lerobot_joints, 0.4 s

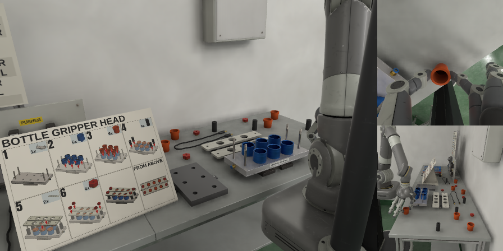R joints 29 9 -28 126 -8 54 63, 289 -328 42, 0 0 -100, -74 -67 0, 35, tips 0 -31 175, 30 111 168, 0 28 177, -30 110 169. Torso joints 680. Base. Camera -268 625 524, 80 -48 -36, -53 -85 -4
{"j1.pos": 28.6, "j2.pos": 8.7, "j3.pos": -28.2, "j4.pos": 126.4, "j5.pos": -8.4, "j6.pos": 54.0, "j7.pos": 63.0, "grip.pos": 23, "thumb_x.pos": 0.0, "thumb_y.pos": -30.6, "thumb_z.pos": 175.2, "index_x.pos": 30.3, "index_y.pos": 110.5, "index_z.pos": 168.3, "middle_x.pos": 0.0, "middle_y.pos": 28.0, "middle_z.pos": 176.9, "ring_x.pos": -30.3, "ring_y.pos": 109.5, "ring_z.pos": 169.1, "t1.pos": 679.8, "forward.pos": 0.0, "left.pos": 0.0, "turn_left.pos": 0.0}

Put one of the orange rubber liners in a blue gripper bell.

{"j1.pos": 28.4, "j2.pos": 7.7, "j3.pos": -28.4, "j4.pos": 126.1, "j5.pos": -9.5, "j6.pos": 55.4, "j7.pos": 63.1, "grip.pos": 14, "thumb_x.pos": 0.0, "thumb_y.pos": -17.4, "thumb_z.pos": 171.2, "index_x.pos": 30.3, "index_y.pos": 100.3, "index_z.pos": 173.8, "middle_x.pos": 0.0, "middle_y.pos": 6.6, "middle_z.pos": 169.9, "ring_x.pos": -30.3, "ring_y.pos": 105.1, "ring_z.pos": 171.7, "t1.pos": 679.9, "forward.pos": 0.0, "left.pos": 0.0, "turn_left.pos": 0.0}
